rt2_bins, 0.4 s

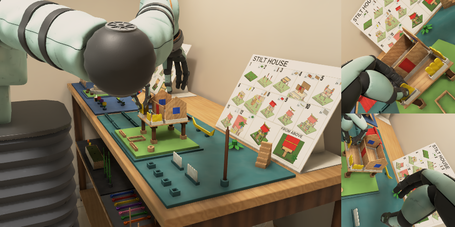R 410 -192 228, 1 1 -100, 80 60 1, 40, tips 13 13 104, 18 66 105, 3 65 106. L 401 35 125, 8 -1 -100, -100 2 -8, 0, tips 13 -33 104, 18 -44 105, 3 -43 105. Base. Camera 77 -902 388, 40 87 -28, 91 -41 0

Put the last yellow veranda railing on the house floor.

0 128 128 128 128 128 128 127 128 128 128 128 128 128 128 128 128 128 129 126 129 130 119 255 128 128 128 128 128 128 128 128 128 128 128 128
